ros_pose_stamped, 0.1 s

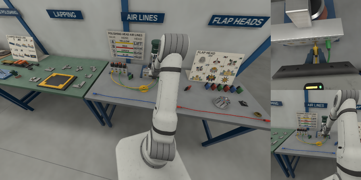R 643 -235 59, 44 -21 -88, -43 -90 0, 16. Base. Head -15 48. Camera 0 130 665, 65 -17 -74, -25 -97 0
pose: {position: {x: 0.6429, y: -0.2345, z: 0.0595}, orientation: {x: 0.944, y: -0.215, z: 0.244, w: 0.054}}
gripper: {position: 0.0164}
base: {forward: 0.0000, left: 0.0000, turn_left: 0.000}
head: {pan: -0.257, tilt: 0.837}

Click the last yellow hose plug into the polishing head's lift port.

pose: {position: {x: 0.6476, y: -0.2368, z: 0.0592}, orientation: {x: 0.944, y: -0.215, z: 0.244, w: 0.054}}
gripper: {position: 0.0004}
